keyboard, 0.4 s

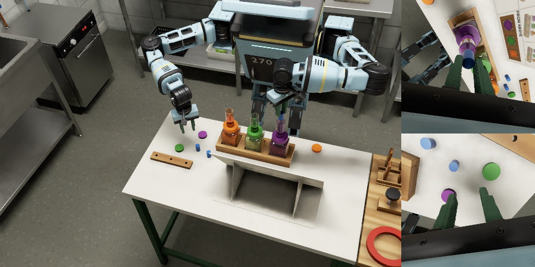R -199 1288 1184, 0 100 0, -97 0 -25, 37. L 194 1128 1093, 0 100 0, -85 0 -52, 19. Base. Camera 1410, -8 74 66, 99 11 0

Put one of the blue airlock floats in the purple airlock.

L> f6 x10
